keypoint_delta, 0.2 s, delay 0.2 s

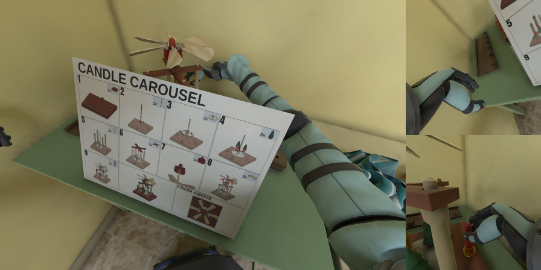R -39 302 536, -72 64 -26, -46 -17 87, 9, tips 11 27 105, 20 50 106, 5 48 105. L -400 262 148, 0 100 0, 17 0 -99, 27, tips 12 -19 104, 20 -59 105, 5 -59 105. Base. Head -14 32. Camera 392, 6 77 64, 100 -8 0

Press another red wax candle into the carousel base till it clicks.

R500499500503501494497499504t500497500i500503500m500503500 L500500500501500495499500504t500501500i500500500m500500500 B500500500 E500500
